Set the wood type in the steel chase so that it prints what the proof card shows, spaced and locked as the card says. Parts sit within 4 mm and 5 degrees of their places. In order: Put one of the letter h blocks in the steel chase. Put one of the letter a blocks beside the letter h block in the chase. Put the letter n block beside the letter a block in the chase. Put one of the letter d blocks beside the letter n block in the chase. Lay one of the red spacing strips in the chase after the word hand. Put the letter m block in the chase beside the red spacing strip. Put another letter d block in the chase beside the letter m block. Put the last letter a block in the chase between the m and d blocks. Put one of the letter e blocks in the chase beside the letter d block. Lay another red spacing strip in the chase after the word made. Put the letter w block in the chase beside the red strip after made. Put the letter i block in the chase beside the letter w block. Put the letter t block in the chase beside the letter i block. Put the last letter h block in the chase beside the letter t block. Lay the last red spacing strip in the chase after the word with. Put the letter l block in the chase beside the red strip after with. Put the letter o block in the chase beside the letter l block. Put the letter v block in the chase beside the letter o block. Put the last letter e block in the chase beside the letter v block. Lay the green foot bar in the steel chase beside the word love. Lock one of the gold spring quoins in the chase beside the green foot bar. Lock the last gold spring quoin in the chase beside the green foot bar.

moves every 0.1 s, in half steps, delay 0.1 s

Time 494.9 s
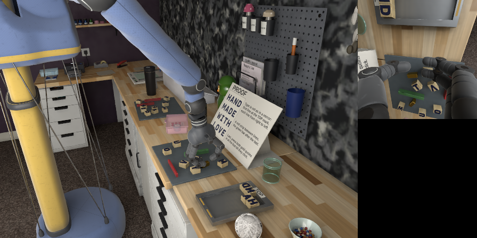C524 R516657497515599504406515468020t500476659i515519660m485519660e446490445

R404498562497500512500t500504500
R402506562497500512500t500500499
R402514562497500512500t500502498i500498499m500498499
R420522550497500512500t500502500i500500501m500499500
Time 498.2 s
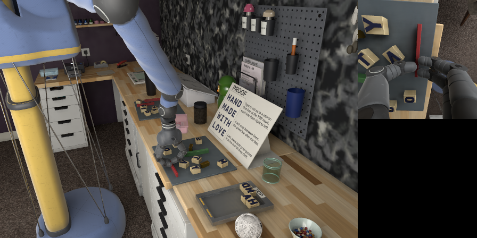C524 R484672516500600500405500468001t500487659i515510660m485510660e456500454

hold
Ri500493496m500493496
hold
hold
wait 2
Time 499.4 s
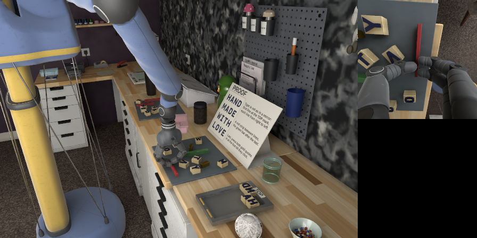C524 R484672516500600500405500468001t500487659i515510661m485510661e456500454

R498482500
R502464498
R517450485
R538448467
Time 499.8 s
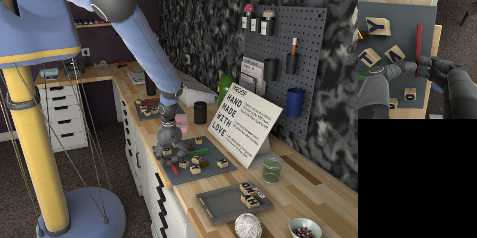C524 R485667516500600500405500468001t500487659i515510661m485510661e453496451

R564460451500504502500
R587476435500508502500
R593486427500514500500e506492504
R592486419500520498500
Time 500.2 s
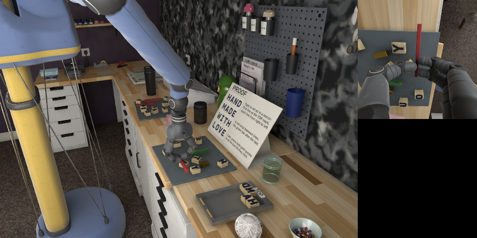C524 R501660503500600500404500472001t500487659i515510661m485510661e451493449

R592488419498520498500
R588492421498520500500
R590492425500522498500
R592490425498522498500
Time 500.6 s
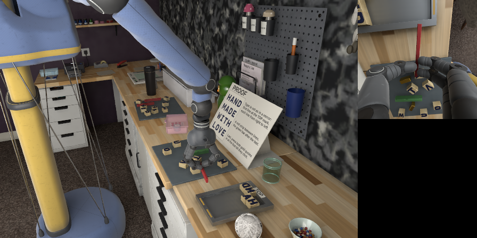C524 R521659485499600501401500487001t500487659i515510661m485510661e454494451

R590490425498520498500e541518535
R587494429498520498500
R573506436498520498500
R552520452498516498500
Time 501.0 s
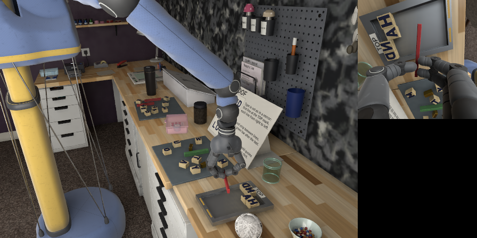C524 R541658469499600501400499504001t500487659i515510661m485510661e462498458

R528524472498510498500
R509522489498506498500
R500516498498504498500
hold
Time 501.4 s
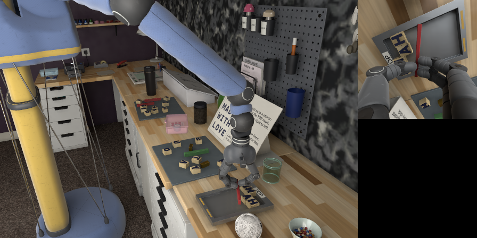C524 R548664463499600500401499511001t500487659i515510661m485510661e465502463

R496498502
R496498502
hold
hold
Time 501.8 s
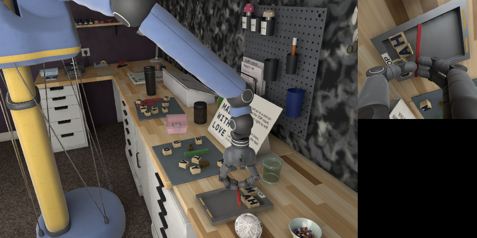C524 R547665463500600500401500511001t500487659i515510661m485510661e465503463

R498514502
R496530502
R496528504500498500500
R498516502500492498500
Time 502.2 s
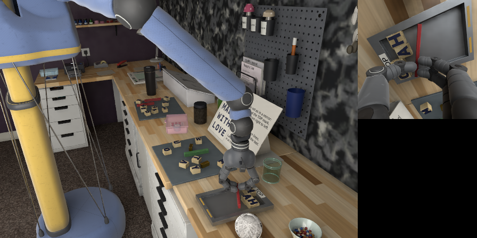C524 R547670463500600500401500511001t500487659i515510661m485510661e467506466

R496506502500478498500
R494500502500464500500
R494498504500458500500
R494498504500458500500
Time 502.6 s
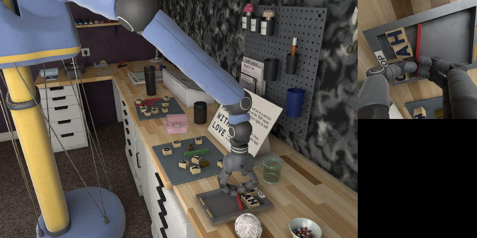C524 R547671464500600500400500491001t500487659i515510661m485510661e468506466

R496498504500466500500
R498498504500476500500t500507496i500495497m500495497e518506519
R498500502500488500500t500502499i500498499m500498499
Rt500499500i500501500m500501500
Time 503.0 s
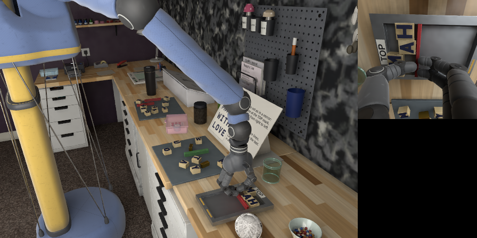C524 R547671464501600500405501470001t500487659i515510661m485510661e468505466

Rt500497500i500502500m500502500
Rt500496500i500504500m500504500
R496498502t500495501i500504500m500504500
R496498502
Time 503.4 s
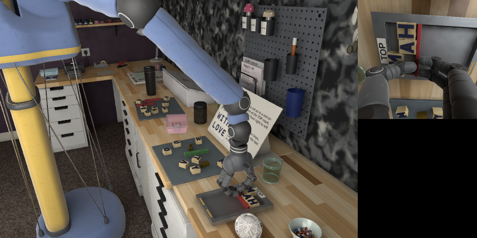C524 R547672464501600500405501469003t500486658i515512661m485512661e468505466

R496498502500500500500t500496501i500502500m500502500
R496494500503500490500t500496501
R500486498508498477500t500494501i500504500m500504500
R517470491510500469500t500487500i500512500m500512500
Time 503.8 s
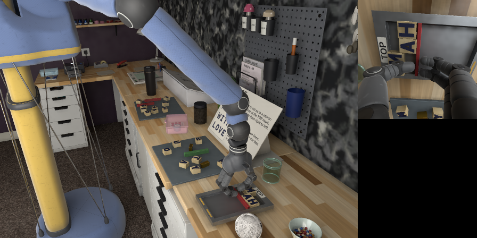C524 R547672464504600501405504468010t500482659i515515661m485515661e466504464

R535460483511500467500t500482501i500519500m500519500
R532478467510500473500t500483507i500520509m500520509
R523500456507500481500t500486511
R513510463503500490500i500508508m500508508
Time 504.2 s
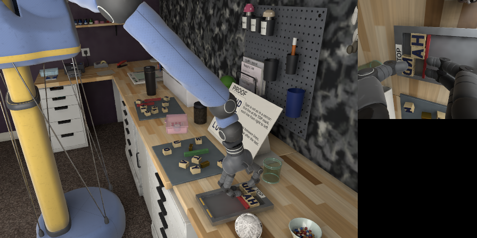C524 R554667459526596509409527468050t500462663i515535666m485535666e457500455

R508508477i500505504m500505504
R507502489
R510498497t500497501
R518496505t500500499m500501501
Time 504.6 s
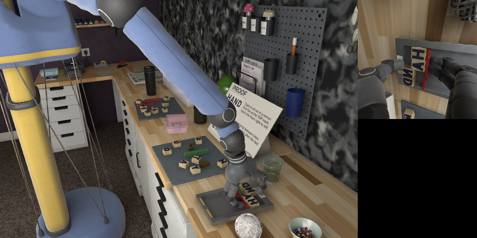C524 R557669454528595510410530469063t500457671i515542672m485542671e458503456

R527494510t500502499
R525496512t500502499
R519496509t500500501
R513496507t500499501
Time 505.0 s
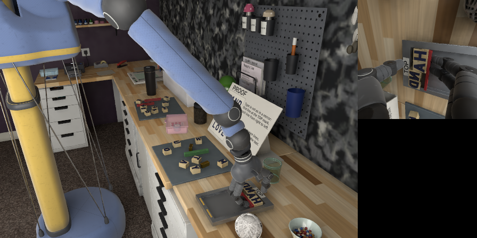C524 R562669456528595510410530469063t500457670i515542672m485543672e461505459

R508496503t500499500
R504494502
R500494502
R498496502
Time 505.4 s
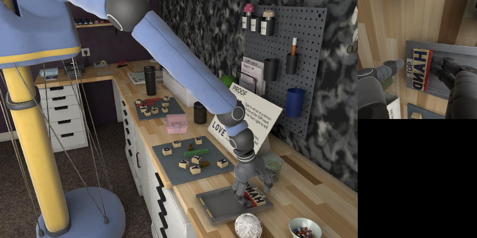C524 R564669456529595510410530469064t500456671i515543672m485543672e462505460

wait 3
R498494502
Rm500499499
Ri500499500
Ri500499500
Ri500499501
hold
R496494500m500498500
R490494501i500498500
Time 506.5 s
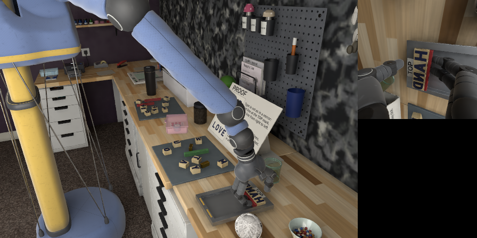C524 R564669457529595509410530469064t500456670i515543672m485543672e462505460

R488486499
R492472499i500500499m500500501
R491456511
R485448533m500501500
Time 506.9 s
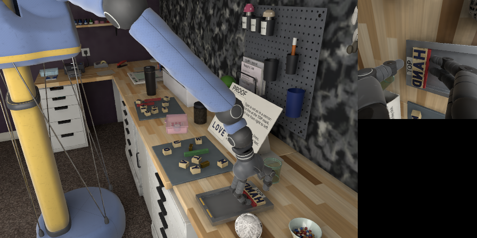C524 R563667456529595509410530469063t500456670i515542672m485542672e460503458

R477454560500500502500t500505495i500492488m500492488
R466472585498496506500t500512488i500489488m500489487
R464484603497490510500t500509496i500499501m500500501e515492513
R462490607495486514500t500498500i500500497m500500497e528498524
